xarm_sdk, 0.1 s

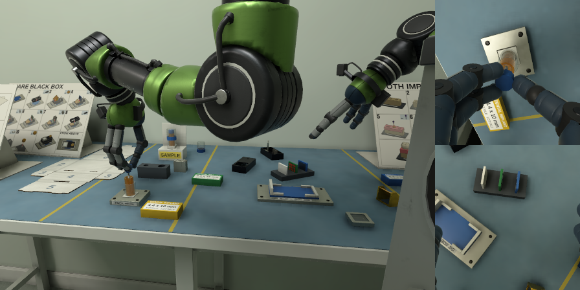R 405 5 164, 50 30 -81, 63 -77 10, 126, tips 0 -75 146, 12 74 147, -12 74 147. L 306 490 91, -7 2 -100, 92 -39 -7, 8, tips 0 13 145, 12 -13 146, -12 -12 145. Camera -231 228 279, 96 10 -25, 10 -100 0
right.set_servo_cartesian([405.3, 4.9, 164.5, 173.2, -35.0, 43.2])
right.set_gripper_position(850)
right.move_thumb(0.0, -74.8, 145.6)
right.move_index(11.5, 73.6, 146.7)
right.move_middle(-11.5, 73.6, 146.7)
left.set_servo_cartesian([305.6, 489.6, 91.0, -176.0, 0.3, 67.1])
left.set_gripper_position(55)
left.move_thumb(0.0, 13.0, 144.6)
left.move_index(11.5, -12.6, 146.0)
left.move_middle(-11.5, -11.8, 145.3)

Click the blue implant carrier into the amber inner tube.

right.set_servo_cartesian([405.4, 4.9, 164.4, 173.1, -35.0, 43.2])
left.set_servo_cartesian([304.9, 489.6, 76.2, -176.0, 0.2, 67.1])
left.set_gripper_position(0)
left.move_thumb(0.0, 0.8, 139.9)
left.move_index(11.5, -0.6, 141.3)
left.move_middle(-11.5, -2.1, 141.5)
